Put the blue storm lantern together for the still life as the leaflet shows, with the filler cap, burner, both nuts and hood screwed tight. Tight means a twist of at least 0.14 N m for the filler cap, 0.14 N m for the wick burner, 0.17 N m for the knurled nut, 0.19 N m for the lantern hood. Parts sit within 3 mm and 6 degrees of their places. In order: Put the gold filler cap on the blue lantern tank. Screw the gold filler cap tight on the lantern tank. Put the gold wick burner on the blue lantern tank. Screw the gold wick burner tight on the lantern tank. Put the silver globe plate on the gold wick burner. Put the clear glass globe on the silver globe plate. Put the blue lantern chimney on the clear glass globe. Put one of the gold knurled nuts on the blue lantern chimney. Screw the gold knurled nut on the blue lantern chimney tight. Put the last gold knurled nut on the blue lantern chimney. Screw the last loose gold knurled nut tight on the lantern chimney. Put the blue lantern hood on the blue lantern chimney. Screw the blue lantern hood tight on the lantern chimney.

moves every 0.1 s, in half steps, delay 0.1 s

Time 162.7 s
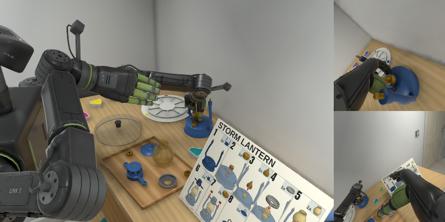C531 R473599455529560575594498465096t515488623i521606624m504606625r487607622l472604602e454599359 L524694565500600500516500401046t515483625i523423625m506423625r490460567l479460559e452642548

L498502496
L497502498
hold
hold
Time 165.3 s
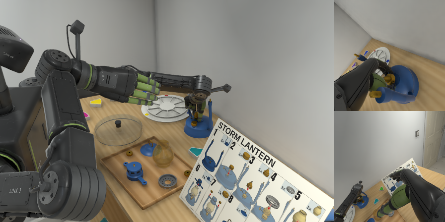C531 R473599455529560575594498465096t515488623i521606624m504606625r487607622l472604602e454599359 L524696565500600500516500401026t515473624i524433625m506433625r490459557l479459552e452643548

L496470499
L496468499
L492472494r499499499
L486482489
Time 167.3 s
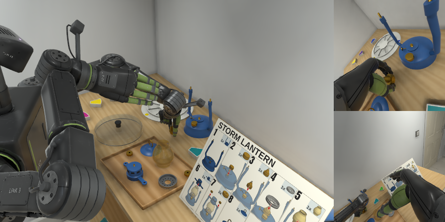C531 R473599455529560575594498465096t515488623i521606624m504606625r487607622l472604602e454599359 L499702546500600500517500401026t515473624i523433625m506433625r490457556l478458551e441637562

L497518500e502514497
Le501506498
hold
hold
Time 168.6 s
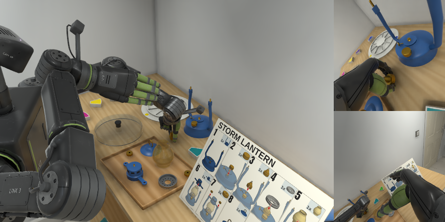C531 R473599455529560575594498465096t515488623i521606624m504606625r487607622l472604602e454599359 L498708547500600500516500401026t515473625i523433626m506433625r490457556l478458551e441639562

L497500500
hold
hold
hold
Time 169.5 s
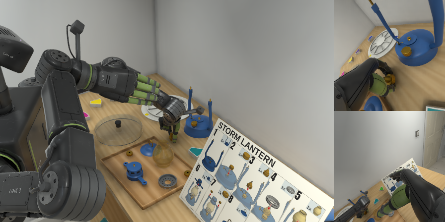C531 R473599455529560575594498465096t515488623i521606624m504606625r487607622l472604602e454599359 L498708547500600500516500401027t515474625i524433625m506433625r490457557l478459552e441640562

L498498499l501501502
hold
Lr500500501l500500501
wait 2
Lt500498500i500501500m500501500
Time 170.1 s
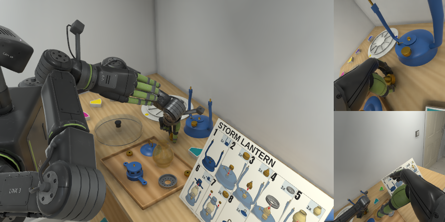C531 R473599455529560575594498465096t515488623i521606624m504606625r487607622l472604602e454599359 L498708547500600500516500401027t514474625i524433625m506432625r490458560l478460554e441640562

L497498498t500500501i500501500m500501500
Lt500502500i500498500m500498500
Lt500504500i500496500m500495500
Lt500511499i500489500m500488500r500501501l500501501
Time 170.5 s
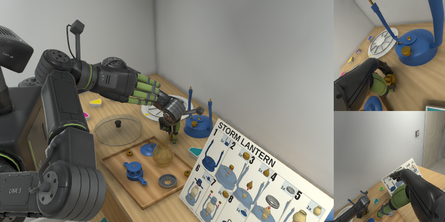C531 R473599455529560575594498465096t515488623i521606624m504606625r487607622l472604602e454599359 L498709547500600500516500401030t514476625i524432625m506431625r490458560l478460554e441640562

Li500490500m500490500r500500502l500501503
Lt501506499m500494500r500500503l501502503
Lr500500503
Ll501500502
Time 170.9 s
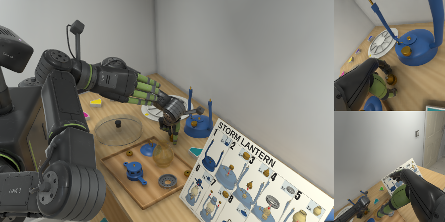C531 R473599455529560575594498465096t515488623i521606624m504606625r487607622l472604602e454599359 L498708547500600500516500401050t515486624i524421625m506421625r490459563l479461557e441640562

Lr500500502
hold
Lr500501501l500500501
Lr500501501
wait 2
Lt500495500i500505500m500505500
L501496498
Lt500495500i500505500m500505500
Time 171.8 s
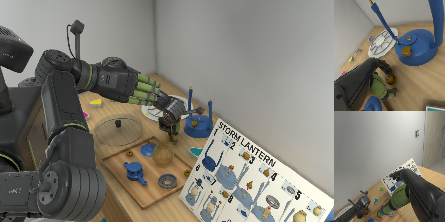C531 R473599455529560575594498465096t515488623i521606624m504606625r487607622l472604602e454599359 L498708547500600500516500401048t515485624i524422625m506422625r490460566l479461559e441640562

Lt500496500i500505500m500505500
Lt500497500i500505500m500504500
Lt500497500i500505500m500504500
Lt500497500i500505500m500504500
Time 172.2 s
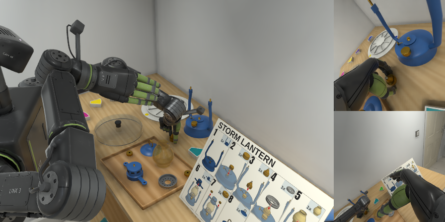C531 R473599455529560575594498465096t515488623i521606624m504606625r487607622l472604602e454599359 L498708547500600500516500401036t515479624i524429625m506429625r490460566l479461559e441640561

Lt500497500i500505500m500504500
Lt500496500i500505500m500505500
Lt500501500i500506500m500502500
Lt500494499i499503499m500502499
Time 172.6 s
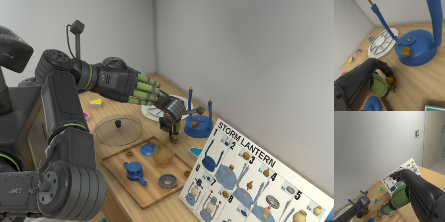C531 R473599455529560575594498465096t515488623i521606624m504606625r487607622l472604602e454599359 L498708547500600500516500401028t515477624i524434626m506433625r490460566l479461559e441640562

Lt501485497i499506498m500505498r500500497l500499498
Li499504498l501500497
Li499505498r500500497l501499497
Lt501485497i499508498m500507498r500500497l501499497
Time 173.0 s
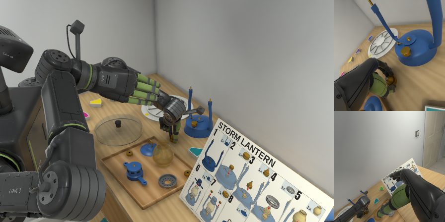C531 R473599455529560575594498465096t515488623i521606624m504606625r487607622l472604602e454599359 L498708547500600500516500401026t515476624i524435625m506434625r490460563l479461558e441640562

hold
Lt501485496r500500497l500500498
Lm500508497r500499497l500500498
Lt501484496i498508498l500500498
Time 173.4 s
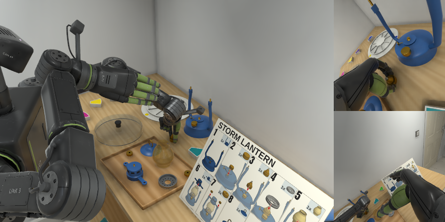C531 R473599455529560575594498465096t515488623i521606624m504606625r487607622l472604602e454599359 L498708547500600500516500401026t515475624i524435625m506434625r490460560l479460555e441640561

Li498509497r500499497l500499498
Ll500499498
Lt501483495r500499498
Ll500499499
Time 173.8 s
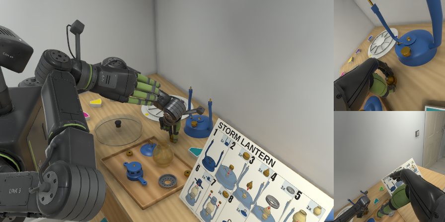C531 R473599455529560575594498465096t515488623i521606624m504606625r487607622l472604602e454599359 L498708547500600500516500401026t515475624i524436625m506434625r490459557l479459552e441640562

Lt502482495m499508497r499498499
Lm499509497
Lt502481495i499509497
L498500499i499510497
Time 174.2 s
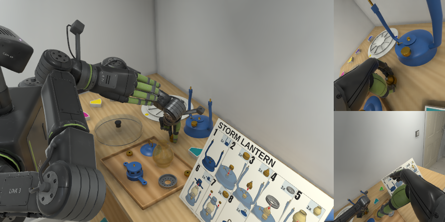C531 R473599455529560575594498465096t515488623i521606624m504606625r487607622l472604602e454599359 L498708547500600500516500401025t515475624i524436625m506434625r490457556l478458551e441640562

Lt502480495
hold
hold
L498486499
